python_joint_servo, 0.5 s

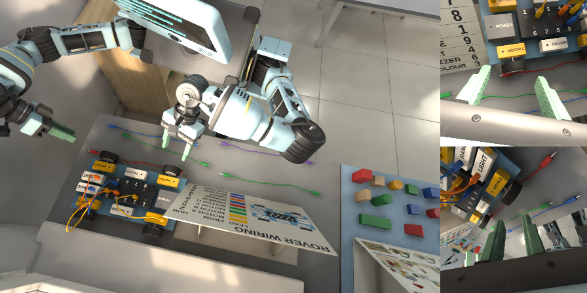R joints 139 53 -76 83 125 -96 71, 567 -264 897, -10 55 -83, -55 -72 -42, 25. L joints 148 29 -77 121 84 -94 78, 499 61 905, 50 -13 -85, -24 -97 0, 65. Torso joints 183. Base. Camera 713 252 1565, -38 -9 -92, -34 94 5
right.servo_j([2.421, 0.928, -1.326, 1.452, 2.174, -1.680, 1.236])
right.gripper.move(0.025)
left.servo_j([2.589, 0.513, -1.349, 2.105, 1.466, -1.636, 1.353])
left.gripper.move(0.065)
torso.move(0.183)
base.move(0.000, 0.000, 0.000)

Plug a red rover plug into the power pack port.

right.servo_j([2.383, 0.993, -1.371, 1.448, 2.241, -1.631, 1.499])
left.servo_j([2.591, 0.511, -1.348, 2.103, 1.468, -1.638, 1.352])
